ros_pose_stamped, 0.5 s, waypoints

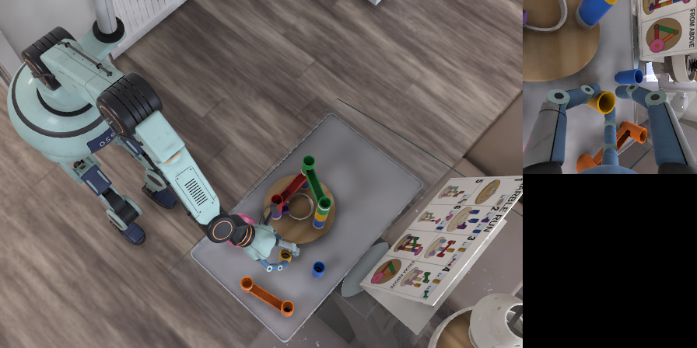R 683 21 834, 62 35 -70, 73 -58 35, 29, tips 0 -24 146, 15 9 145, -22 13 147. Camera 863 -337 2277, -24 31 -92, 79 61 1
pose: {position: {x: 0.6831, y: 0.0212, z: 0.8336}, orientation: {x: 0.801, y: 0.457, z: 0.386, w: 0.001}}
gripper: {position: 0.0288}
thumb: {thumb_x: 0.0000, thumb_y: -0.0240, thumb_z: 0.1465}
index: {index_x: 0.0153, index_y: 0.0092, index_z: 0.1447}
middle: {middle_x: -0.0216, middle_y: 0.0131, middle_z: 0.1468}

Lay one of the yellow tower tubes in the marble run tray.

pose: {position: {x: 0.6834, y: 0.0213, z: 0.8277}, orientation: {x: 0.801, y: 0.457, z: 0.387, w: 0.002}}
gripper: {position: 0.0381}
thumb: {thumb_x: 0.0000, thumb_y: -0.0297, thumb_z: 0.1468}
index: {index_x: 0.0204, index_y: 0.0122, index_z: 0.1447}
middle: {middle_x: -0.0268, middle_y: 0.0158, middle_z: 0.1470}
